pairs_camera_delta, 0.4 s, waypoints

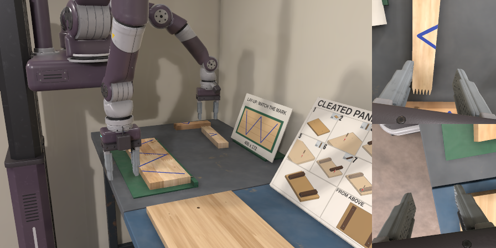R -166 127 904, 1 96 29, 93 -12 36, 57. L 92 -34 1477, -1 96 27, -99 3 -15, 58. Base. Camera 477, 0 -96 -28

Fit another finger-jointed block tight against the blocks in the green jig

R: position x=+0 y=+1 z=-2 rotation rx=-0.4 ry=+0.0 rz=+0.4 | L: position x=+18 y=+4 z=+5 rotation rx=+0.2 ry=-5.3 rz=-2.3 | base forward=+0 left=+0 turn_left=+0.0
